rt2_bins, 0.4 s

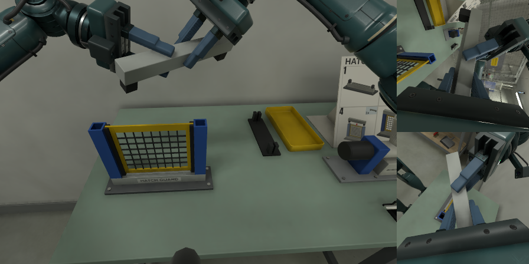R 492 1 353, -10 67 -74, 70 57 42, 30. L 467 37 351, -19 -92 -35, -34 -27 90, 38. Base. Camera 114 -5 477, 76 -4 -64, -6 -100 0

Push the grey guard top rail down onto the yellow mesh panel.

0 128 128 128 128 128 128 254 128 128 128 129 129 129 93 128 128 128
